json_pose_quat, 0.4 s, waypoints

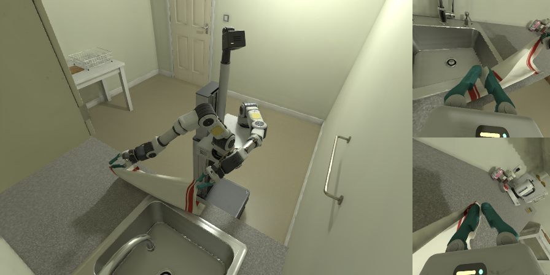R -298 -644 1075, -64 -73 -25, -57 23 79, 2. L 116 -523 1080, -45 -83 -35, -88 47 1, 2. Camera 415 -995 1837, -38 66 -65, 85 52 3
{"right": {"position": [-0.298, -0.644, 1.075], "rotation": [0.610, 0.620, -0.492, -0.029], "gripper": 0.002}, "left": {"position": [0.116, -0.523, 1.080], "rotation": [0.494, 0.426, -0.701, 0.289], "gripper": 0.002}}

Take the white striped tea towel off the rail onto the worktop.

{"right": {"position": [-0.306, -0.736, 0.971], "rotation": [0.558, 0.641, -0.523, -0.066], "gripper": 0.000}, "left": {"position": [0.043, -0.469, 0.977], "rotation": [0.502, 0.334, -0.774, 0.193], "gripper": 0.000}}
